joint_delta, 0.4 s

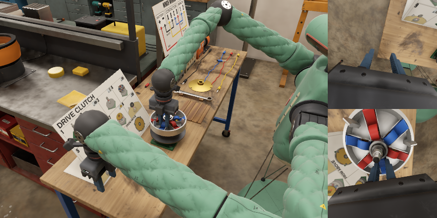R joints 119 -6 -105 88 -60 75 -4, 613 342 121, 0 0 -100, -100 -1 0, 17. L joints -1 104 12 97 105 -98 10, 612 724 198, 0 0 -100, 0 -100 0, 46. Torso joints 505. Base. Camera 253 1045 807, 36 -70 -61, -90 -44 -2

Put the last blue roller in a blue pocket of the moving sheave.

R499499499500500500503515 B500500500
